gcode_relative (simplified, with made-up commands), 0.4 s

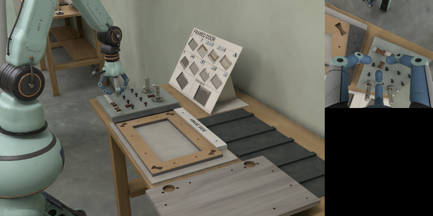R 327 145 82, 0 0 -100, 13 99 0, 36, tips 0 -26 133, 22 13 132, -22 13 133. Base. Camera -71 -1340 699, 34 84 -41, 92 -40 -5

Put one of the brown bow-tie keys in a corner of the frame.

G91 G1 X0.9 Y1.3 Z-6.4 A-0.1 B0.1 C-14.3 S35.8
